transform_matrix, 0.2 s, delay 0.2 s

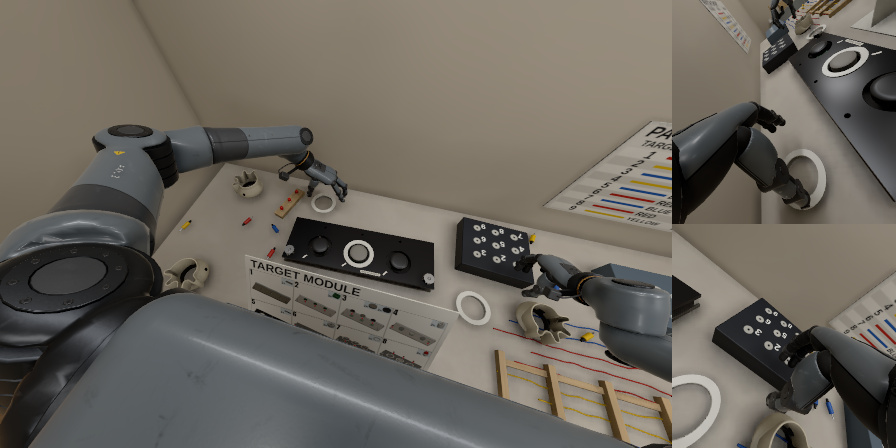R 451 -399 106, 0 1 -100, 100 2 0, 52, tips 17 12 124, 27 81 124, 6 81 125, -13 40 67. L 594 204 76, 0 -3 -100, -18 98 -3, 96, tips 17 13 122, 29 -106 123, 6 -107 124, -13 -40 66. Base. Head 17 57. Camera 117 21 685, 52 16 -84, 29 -96 0
right matrix: -0.024 1.000 0.000 0.451 1.000 0.024 0.006 -0.399 0.006 0.000 -1.000 0.106; gripper: 0.052; thumb: 0.017 0.012 0.124; index: 0.027 0.081 0.124; middle: 0.006 0.081 0.125; ring: -0.013 0.040 0.067
left matrix: -0.984 -0.178 -0.001 0.594 -0.178 0.984 -0.028 0.204 0.006 -0.027 -1.000 0.076; gripper: 0.096; thumb: 0.017 0.013 0.122; index: 0.029 -0.106 0.123; middle: 0.006 -0.107 0.124; ring: -0.013 -0.040 0.066
base: 0.000 0.000 0.000
head: 0.299 1.000

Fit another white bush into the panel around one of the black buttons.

right thumb: 0.017 0.013 0.124; ring: -0.013 0.040 0.068
left matrix: -0.981 -0.193 0.002 0.610 -0.193 0.981 -0.018 0.219 0.001 -0.018 -1.000 0.044; ring: -0.013 -0.040 0.067
